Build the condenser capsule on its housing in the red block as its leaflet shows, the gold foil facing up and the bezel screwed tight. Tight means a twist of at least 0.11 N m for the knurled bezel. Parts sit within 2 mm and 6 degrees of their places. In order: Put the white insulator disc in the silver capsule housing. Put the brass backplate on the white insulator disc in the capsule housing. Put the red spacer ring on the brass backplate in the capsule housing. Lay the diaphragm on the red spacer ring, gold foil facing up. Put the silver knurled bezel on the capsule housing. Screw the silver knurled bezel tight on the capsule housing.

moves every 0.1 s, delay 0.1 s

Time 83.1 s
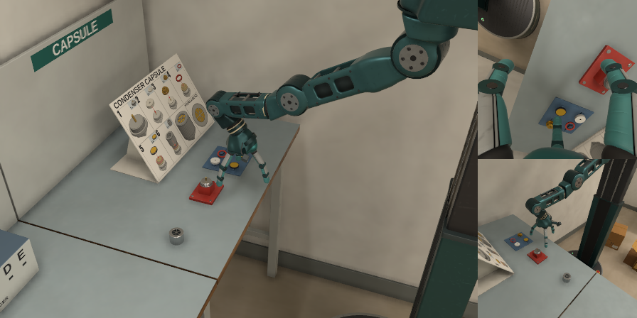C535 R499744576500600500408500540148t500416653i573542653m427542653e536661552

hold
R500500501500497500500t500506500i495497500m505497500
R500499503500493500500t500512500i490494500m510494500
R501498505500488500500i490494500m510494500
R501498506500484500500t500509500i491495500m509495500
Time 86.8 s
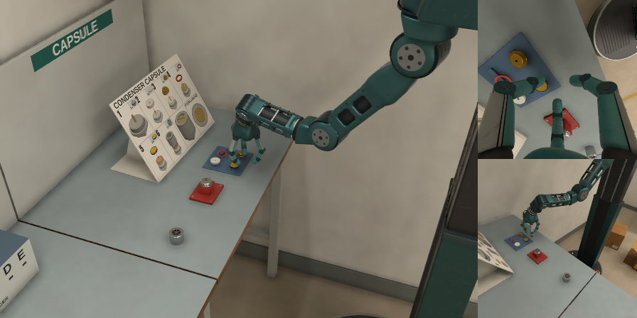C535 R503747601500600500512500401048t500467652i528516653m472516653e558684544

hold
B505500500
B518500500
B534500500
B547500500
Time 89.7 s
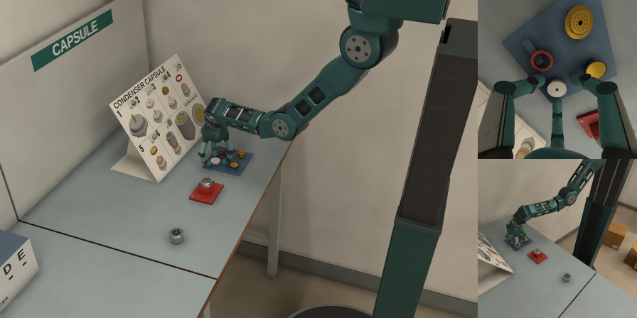C535 R477756612500600500517500402048t500467652i528516653m472516653e532684555

hold
hold
Rt500503500i497498500m503498500
R501501501t500505500i495497500m505497500
hold
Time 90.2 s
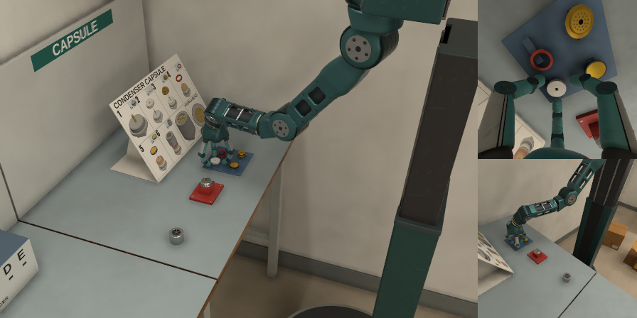C535 R477756612500600500518500402045t500469652i527515653m473515653e532684555

Rt500505500i495497500m505497500
Rt500505500i495497500m505497500
Rt500505500i495497500m505497500
Rt500505500i495497500m500500499
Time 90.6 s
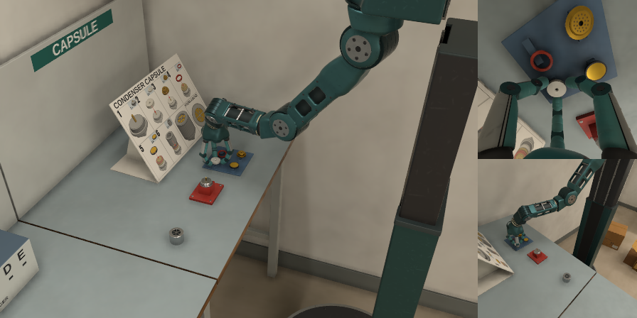C535 R478756612500600500518500402033t500475652i521512653m478513653e532684555

R500500500t500501500i499499500m502499499
R500498500t500503498i495497497m507496497
R500495500t500506498i492495496m511493496
R500490500t500506497
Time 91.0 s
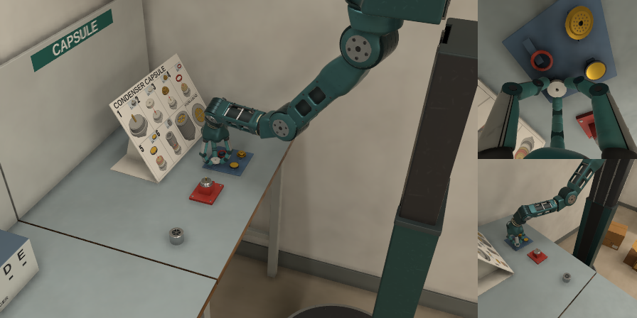C535 R478755612500600500518500402030t500476652i519511653m479512653e532684555

R500487499i493496497m509495497
R500488499
R500490499
R500494500
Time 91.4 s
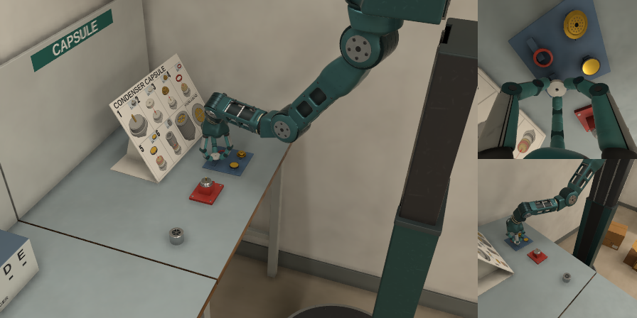C535 R478751611500600500518500402028t500477652i518511652m480512653e533685555

hold
hold
R499494494
R497488485
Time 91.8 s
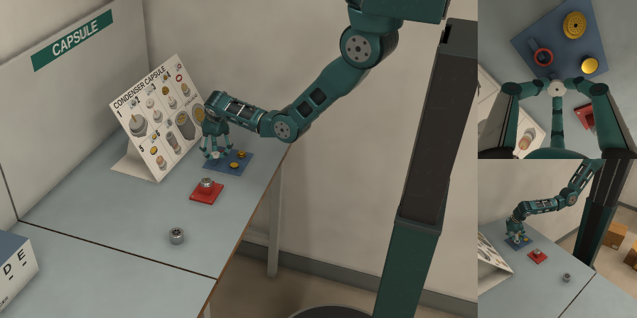C535 R478750611500600500518500402028t500477652i518511652m480512653e533685554

R496483473
R496482463
R494482455
R491485452t500507498i491495496m509494496
